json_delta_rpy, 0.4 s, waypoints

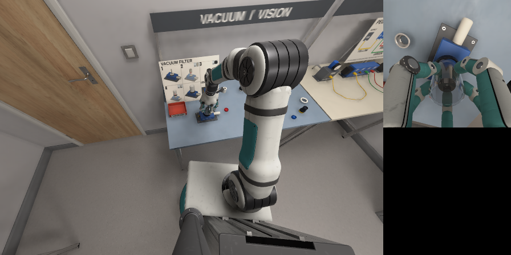R 557 126 99, 0 0 -100, -97 26 0, 43, tips 0 -30 146, 29 -9 146, 17 24 146, -17 24 146, -28 -10 146. Camera 10 193 785, 50 4 -87, 8 -100 0

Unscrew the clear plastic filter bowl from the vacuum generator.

{"arm": {"position": {"x": -0.4, "y": -0.3, "z": 0.2}, "rotation": {"roll": 0.0, "pitch": 0.1, "yaw": 15.5}, "grip": 0.18, "thumb": {"thumb_x": 0.0, "thumb_y": 19.2, "thumb_z": -9.2}, "index": {"index_x": -26.9, "index_y": 7.3, "index_z": -14.0}, "middle": {"middle_x": -14.3, "middle_y": -22.6, "middle_z": -14.0}, "ring": {"ring_x": 15.7, "ring_y": -21.2, "ring_z": -14.0}, "little": {"little_x": 25.6, "little_y": 9.4, "little_z": -14.1}}}
